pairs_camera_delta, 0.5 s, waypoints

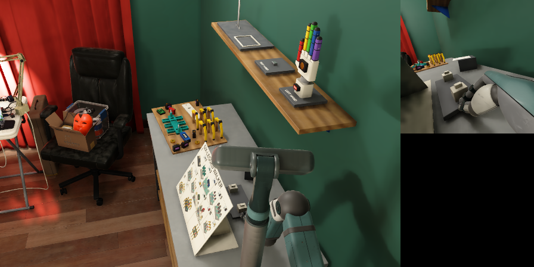R 200 373 1605, -59 20 78, 59 -55 59, 0, tips 16 37 125, 21 47 124, 5 40 120. Base. Camera 1258, 0 -81 -58

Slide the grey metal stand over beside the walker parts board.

position x=-10 y=-16 z=+29 rotation rx=+0.1 ry=-0.3 rz=+0.0 thumb thumb_x=+0 thumb_y=+10 thumb_z=-3 index index_x=-1 index_y=-4 index_z=-1 middle middle_x=+0 middle_y=+7 middle_z=+4 | base forward=+0 left=+0 turn_left=+0.0
